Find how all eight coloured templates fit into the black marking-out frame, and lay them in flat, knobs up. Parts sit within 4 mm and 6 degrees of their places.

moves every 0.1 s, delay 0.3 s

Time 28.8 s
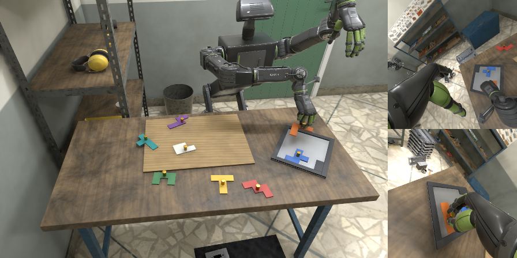C540 R617691488494600495537497407005t516539623i524560625m506557624r490543556l478542551e533646519 L630605495500600500478500598096t515512623i521394624m504394625r487393622l472396602e651611565

R499499501
hold
hold
hold
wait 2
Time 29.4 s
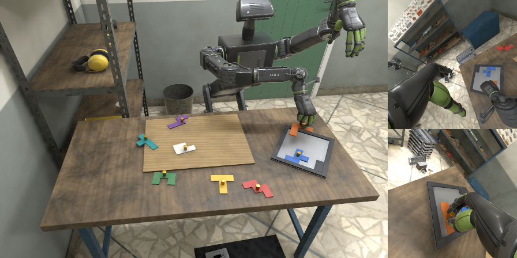C540 R617691488494600495537497407005t516539623i524560625m506557624r490543556l478542551e533647519 L631605495499600500478500598096t515512623i521394624m504394625r487393622l472396602e651611565

R498498500
hold
R498498501
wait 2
R496502500499502499500
R494506500498503499500
R493512500498503499500
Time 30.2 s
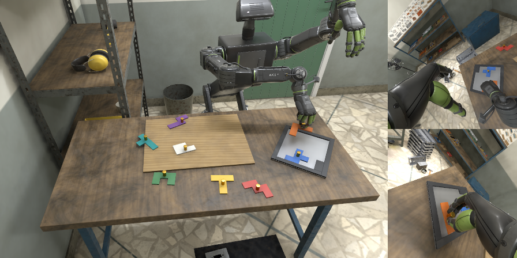C540 R617691488494600495537497407005t516539623i524560625m506557624r490543556l478542551e533646519 L631605495499600500478500598096t515512623i521394624m504394625r487393622l472396602e651611565

R495514501499502499500
R497512501
R498508501500501500500e500501500
R499504501
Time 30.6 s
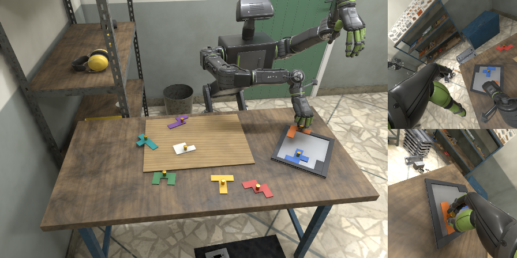C540 R615695488495600493533495406005t516539623i524560625m506557624r490543556l478542551e531648518 L631605495499600500478500598096t515512623i521394624m504394625r487393622l472396602e651611565

hold
hold
R499499500t502512496m499493497
hold
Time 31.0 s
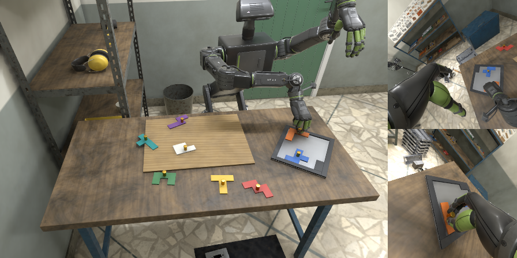C540 R614699488495600493532495406005t516539623i524560625m506557624r490543556l478542551e531649518 L631605495499600500478500598096t515512623i521394624m504394625r487393622l472396602e651611565

hold
hold
R499500501
R499502501500499499500
